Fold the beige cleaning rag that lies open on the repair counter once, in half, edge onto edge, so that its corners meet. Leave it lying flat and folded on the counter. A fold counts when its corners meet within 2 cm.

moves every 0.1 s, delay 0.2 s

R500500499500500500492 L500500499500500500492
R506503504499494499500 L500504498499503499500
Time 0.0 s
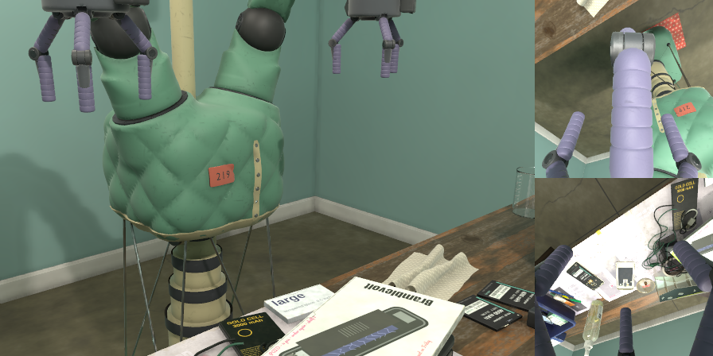C515 R457519391500600500576500565102e423432466 L544518476500600500424500435102e533422555

R517507512497485497483 L502511498498507496483
R531514523494472494500 L504521497496513493500
R545520532492461493478 L506529497495518490478
R553524539489453492500 L507535497494521488500
R558526542487450492492 L508538496494523486492
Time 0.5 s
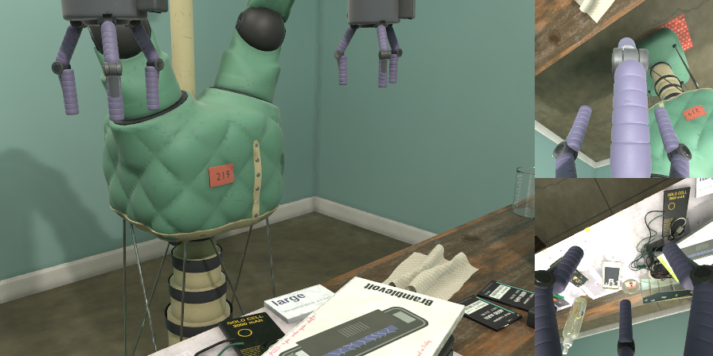C515 R466523398506600495554501584077e423430470 L545525476507600496416503446077e533423554

R559527543484449493500 L509539496495523485500
R559528543483448494490 L508539496495524484490
R559529543481448495500 L508539495496523484500
R559530543479449497490 L507539495497523483490
R559531542477450498500 L508539495498523483500
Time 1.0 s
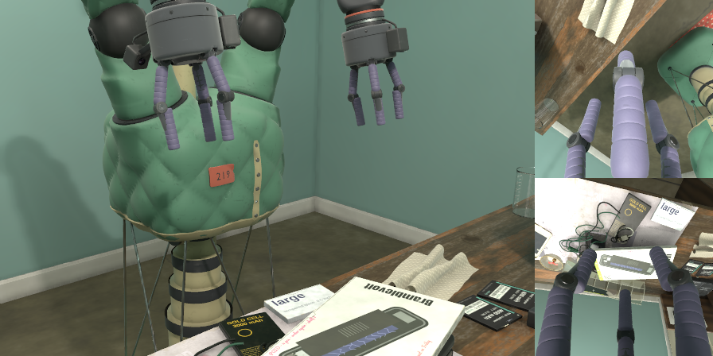C515 R489534415522596483489520597057e426426476 L549540475523596485406519473058e533426551

R559532542476450499490 L507539495499523482491
R557532540476453500500 L507538495499522483500
R553530537477456501500 L506535495500520483500
R549529534477460501492 L506532495500518484491
R545529531478464502500 L506529495500516485500
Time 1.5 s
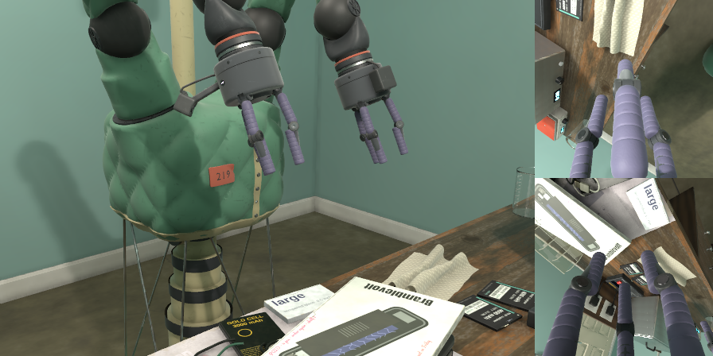C515 R510546430536589472436545562040e434430478 L552555473538589475408540500041e533434545

R542530529478466502500e518540522 L505528495500515485500
R541531527477467503500e518543523 L505528495501515485500
R541534525475467504500e518549525 L506529495502515484500
R541537523473467504500e517557528 L506529494502515484500
R538539520473469505500e517557526 L506529495503514484500
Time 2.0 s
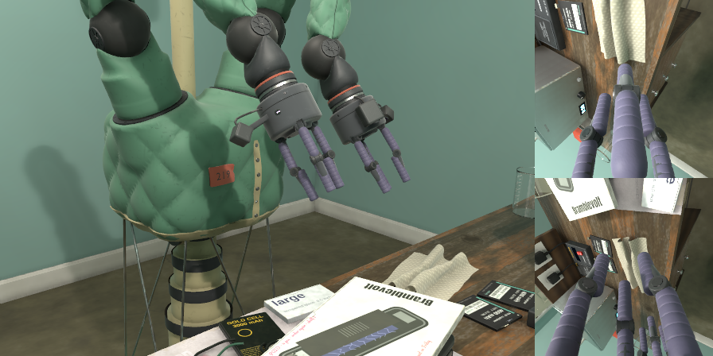C515 R525557440546582466417553517034e441445485 L554565472548581468418555517034e533444540

R534539516474471505500e518553519 L506527495503513485500
R529539512475474505500e521543508 L506525495503512485500
R524539507476476505500e524539499 L505523495503511486500
R520537503478479504500e523532493 L504521496503510487500
R514526501484485502500e518524493 L502515496502507491500
